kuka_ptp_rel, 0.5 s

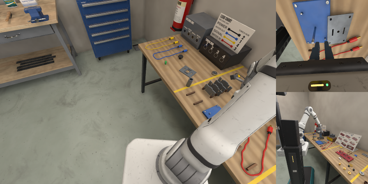R joints 44 24 115 -18 49 -58, 345 -348 137, -24 -9 -97, 45 -89 -2, 13. Torso joints 490. Base. Head 4 54. Camera -3 154 712, 59 4 -81, 6 -100 0

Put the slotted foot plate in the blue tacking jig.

PTP_REL {A1 4.09, A2 8.25, A3 -13.90, A4 2.24, A5 8.58, A6 -7.04}
GRIP(80.0)
